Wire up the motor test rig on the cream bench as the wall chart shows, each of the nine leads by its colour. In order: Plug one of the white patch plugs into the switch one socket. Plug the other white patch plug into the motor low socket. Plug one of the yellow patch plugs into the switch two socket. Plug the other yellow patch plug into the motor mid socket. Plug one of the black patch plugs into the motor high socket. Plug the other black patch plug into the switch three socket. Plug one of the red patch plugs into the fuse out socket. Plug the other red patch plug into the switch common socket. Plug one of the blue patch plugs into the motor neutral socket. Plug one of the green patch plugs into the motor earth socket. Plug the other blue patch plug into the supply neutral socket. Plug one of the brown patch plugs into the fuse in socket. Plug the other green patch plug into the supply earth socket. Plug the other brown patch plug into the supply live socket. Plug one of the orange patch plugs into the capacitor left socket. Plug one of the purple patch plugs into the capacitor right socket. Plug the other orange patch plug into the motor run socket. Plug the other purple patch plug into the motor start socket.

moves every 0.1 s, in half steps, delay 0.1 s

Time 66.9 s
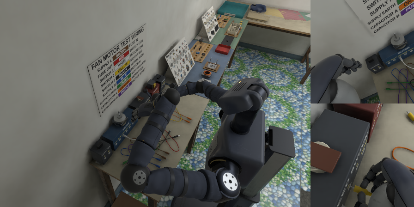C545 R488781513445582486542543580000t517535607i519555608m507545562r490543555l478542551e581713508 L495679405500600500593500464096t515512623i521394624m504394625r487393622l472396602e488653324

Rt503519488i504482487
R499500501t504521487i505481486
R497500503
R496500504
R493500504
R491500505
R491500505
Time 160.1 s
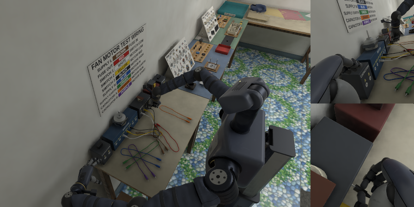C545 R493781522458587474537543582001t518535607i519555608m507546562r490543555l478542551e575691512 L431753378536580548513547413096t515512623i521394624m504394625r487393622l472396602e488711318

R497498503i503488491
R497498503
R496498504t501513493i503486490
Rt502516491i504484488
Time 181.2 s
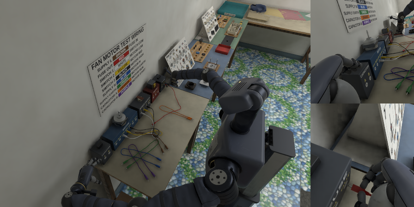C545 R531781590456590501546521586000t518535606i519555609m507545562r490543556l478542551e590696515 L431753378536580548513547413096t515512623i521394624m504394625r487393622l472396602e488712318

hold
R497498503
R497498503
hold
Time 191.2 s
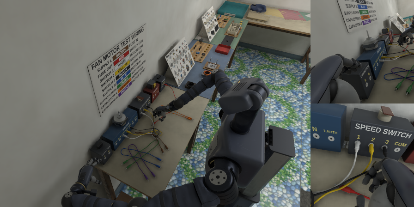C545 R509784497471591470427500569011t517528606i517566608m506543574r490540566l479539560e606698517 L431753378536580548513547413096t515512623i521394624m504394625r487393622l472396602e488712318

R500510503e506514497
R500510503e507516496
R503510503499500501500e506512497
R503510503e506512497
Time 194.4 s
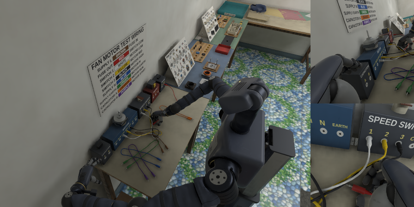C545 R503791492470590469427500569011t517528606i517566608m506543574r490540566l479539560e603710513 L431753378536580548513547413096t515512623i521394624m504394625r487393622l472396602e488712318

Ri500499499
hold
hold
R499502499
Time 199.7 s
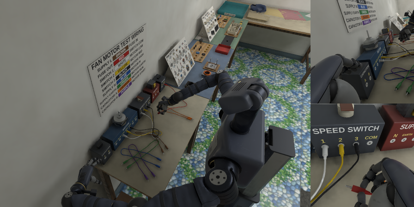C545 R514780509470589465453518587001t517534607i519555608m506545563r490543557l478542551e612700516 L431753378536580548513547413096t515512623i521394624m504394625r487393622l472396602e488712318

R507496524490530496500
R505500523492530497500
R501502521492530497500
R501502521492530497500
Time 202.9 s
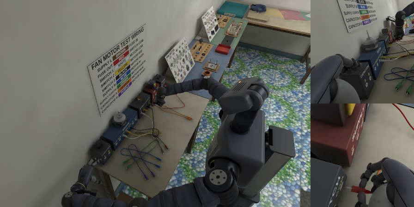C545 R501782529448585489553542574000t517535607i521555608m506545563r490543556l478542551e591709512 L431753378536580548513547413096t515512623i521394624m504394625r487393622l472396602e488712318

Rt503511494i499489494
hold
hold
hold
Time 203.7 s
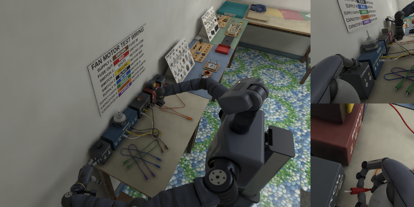C545 R502782529449586492553538575000t517534607i526553608m506545563r490543556l478542551e588709512 L431753378536580548513547413096t515512623i521394624m504394625r487393622l472396602e488712318

R518502469521484496500t503506497i495496497
R518504469521484491500t501505497i497496497l500500501
R518506472521486488500t500504498i499497498m500500501r500500501
R520512472521488488500i500497498m500500502r500500502l500499502
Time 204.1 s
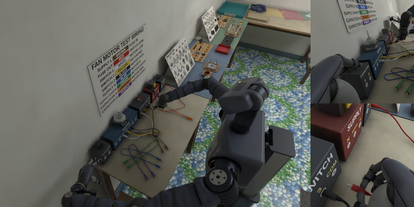C545 R506782523452588501545524586001t519534607i519555608m506545563r490543556l478542551e592709513 L431753378536580548513547413096t515512623i521394624m504394625r487393622l472396602e488712318

R522518474523488489500m500499503r500499503l501499502
R520520478520490492500t500503498m500499503l501499502
R517520483517492492500t500503499r500499502
R512518489513494493500m500500502l500500501
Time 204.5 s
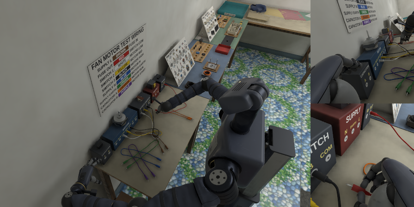C545 R510786518458590511538506592000t518534606i519556608m506544566r490542559l479540553e591711512 L431753378536580548513547413096t515512623i521394624m504394625r487393622l472396602e488712318

R506512492509498497500
R504506496504500499500
hold
hold
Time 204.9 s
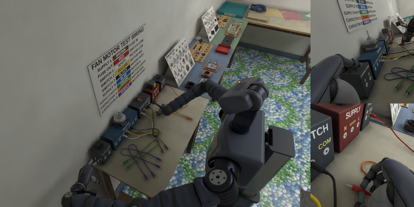C545 R512789517460590516537500593001t518534607i519555608m506544567r490541560l478540554e590713511 L431753378536580548513547413096t515512623i521394624m504394625r487393622l472396602e488712318

hold
R500500500
R501504499
R501506499
R500506500
R500504500
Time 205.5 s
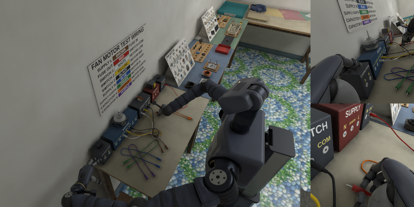C545 R512789517460591515537500593001t518534607i519555608m506544567r490541560l478540554e590714510 L431753378536580548513547413096t515512623i521394624m504394625r487393622l472396602e488712318

R501504499
R500506500
R501506501
R500506500
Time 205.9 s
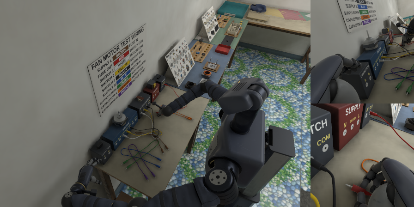C545 R512791517460591516537500593001t518534607i519555608m506544567r490541560l478540554e589714510 L431753378536580548513547413096t515512623i521394624m504394625r487393622l472396602e488712318

R500506500
R499506499
R500506500
R500506500
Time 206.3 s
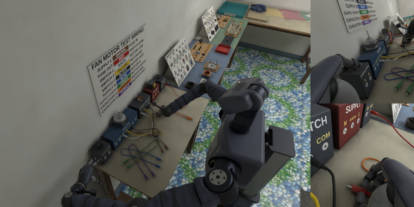C545 R512792517460590516537500593001t518534607i519555608m506544567r490541560l478540554e589715510 L431753378536580548513547413096t515512623i521394624m504394625r487393622l472396602e488712318

R500500500
hold
R500500500
hold
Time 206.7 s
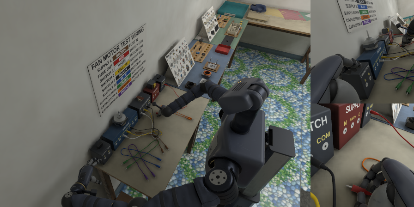C545 R512792517460591515537500593001t518534607i519555608m506544567r490541560l478540554e589715510 L431753378536580548513547413096t515512623i521394624m504394625r487393622l472396602e488712318

hold
hold
Rt500504498i501496498
hold
R501492499i501495498m500500499r500500499
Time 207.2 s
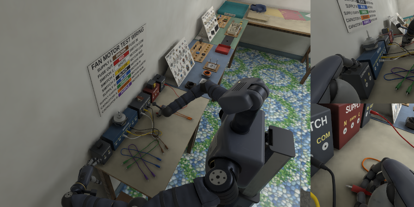C545 R512792517460591515537500593001t518534607i519555608m506544567r490541560l478540554e589715510 L431753378536580548513547413096t515512623i521394624m504394625r487393622l472396602e488712318

R501486499l500500499
R500482500
R500482500t500503499i500496498
R500488503l501500501
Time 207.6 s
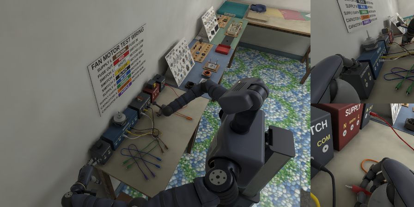C545 R512789517460590515537500593000t518534607i519555608m506544567r490541559l478540554e590714510 L431753378536580548513547413096t515512623i521394624m504394625r487393622l472396602e488712318

Rm500500501r500500501
hold
hold
R498498504496502501500
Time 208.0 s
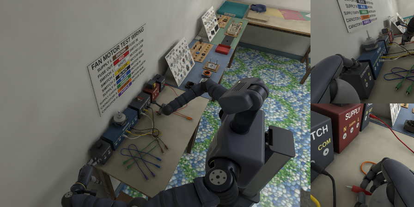C545 R512788517460591515537500593001t517534607i519555608m506544567r490541560l479540554e590713511 L431753378536580548513547413096t515512623i521394624m504394625r487393622l472396602e488712318

R494494511489502503500
R488490520483504505500
R484490524479506509500
R483488525477506511500
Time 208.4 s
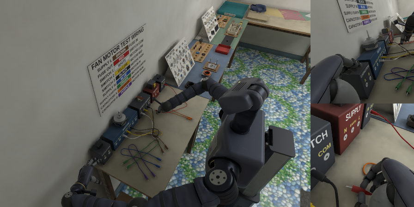C545 R510787520458590508539510592001t517534607i519555608m506544567r490541560l479540554e591712512 L431753378536580548513547413096t515512623i521394624m504394625r487393622l472396602e488712318

R484488527477506511500
R484488527477506511500
R485488528477508511500
R488490525481506510500
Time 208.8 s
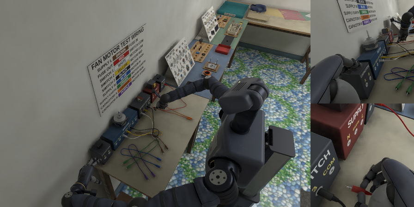C545 R506784525451587494542529586001t517534607i519555608m506544567r490541560l479540554e594709513 L431753378536580548513547413096t515512623i521394624m504394625r487393622l472396602e488712318

R488492520484504510500
R490492513487504507500
R494494508493502504500
R498498504497500503500
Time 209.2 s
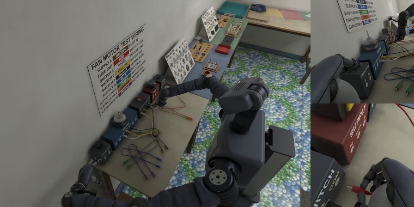C545 R503782528445583487543541581001t517534607i519555608m506544567r490541560l479540554e595708513 L431753378536580548513547413096t515512623i521394624m504394625r487393622l472396602e488712318

hold
hold
hold
R497498500499504496500
R493494501497506494500
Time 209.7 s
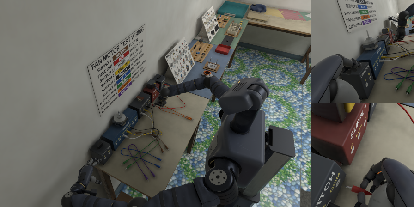C545 R503782529445582486542542580001t517534607i519555608m506544567r490541560l479540554e595708514 L431753378536580548513547413096t515512623i521394624m504394625r487393622l472396602e488712318

R490492501497508494500
R491494503497508494500
R494496503499504496500
R497498500
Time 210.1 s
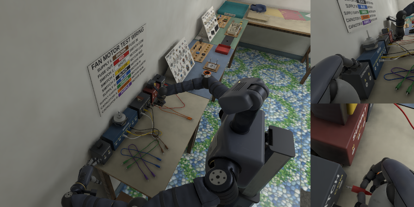C545 R502781529448584487548542577001t517534607i519555608m506544567r490541560l479540554e591708513 L431753378536580548513547413096t515512623i521394624m504394625r487393622l472396602e488712318

hold
hold
hold
R497498503
R496498504
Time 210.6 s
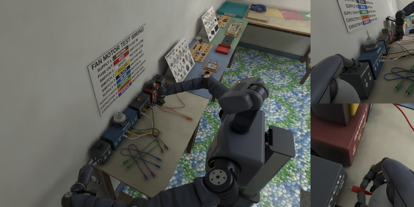C545 R501781529448585487549541577001t517534607i519555608m506544567r490541560l479540554e591708513 L431753378536580548513547413096t515512623i521394624m504394625r487393622l472396602e488712318

R496500501
R496500501
hold
R497498503
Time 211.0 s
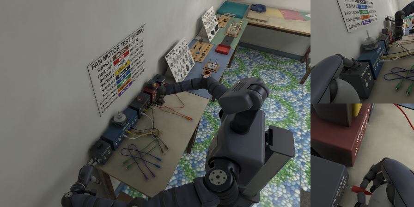C545 R500781530448585487549541577001t517534607i519555608m506544567r490541560l479540554e590708512 L431753378536580548513547413096t515512623i521394624m504394625r487393622l472396602e488712318

R497498503
R496500501
R496500501
hold
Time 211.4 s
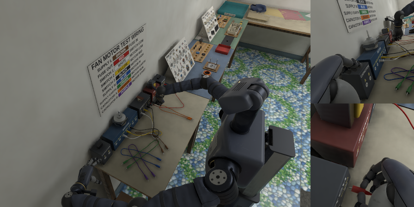C545 R499781530448585487549541577001t517534607i519555608m506544567r490541560l479540554e589708512 L431753378536580548513547413096t515512623i521394624m504394625r487393622l472396602e488712318

R499498501
R497498503
R494500503
hold
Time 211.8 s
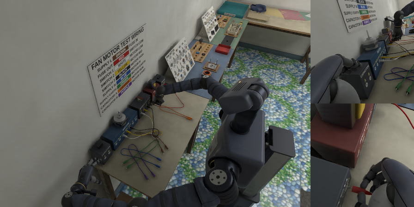C545 R499781531448585487549541577001t517534607i519555609m506544567r490541560l479540554e588708512 L431753378536580548513547413096t515512623i521394624m504394625r487393622l472396602e488712318

R496500501i501495497
R496498504t501504498m500500499r500500499l500500499
R500500500t501505498i501494497m500501498r500501498
Rl500501498
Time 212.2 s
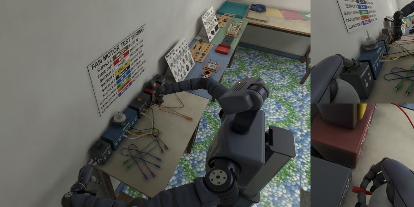C545 R498780531448585487549541577000t517534607i519555608m506544567r490541560l479540554e588708512 L431753378536580548513547413096t515512623i521394624m504394625r487393622l472396602e488712318

Rm500501498r500501498
Ri501494496m500500498r500501498l500501498
Rm500500498
hold
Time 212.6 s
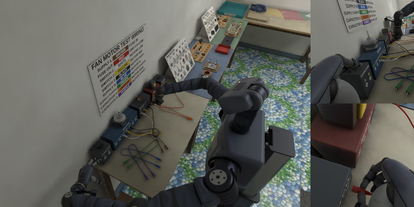C545 R498781531448585487549541577001t517534607i519555608m506545564r490543557l478542552e588708512 L431753378536580548513547413096t515512623i521394624m504394625r487393622l472396602e488712318

Rr500500499
Rt501508496i502492495
R499500499t501511495i502490493
R497500500i502489493
R496500501
hold
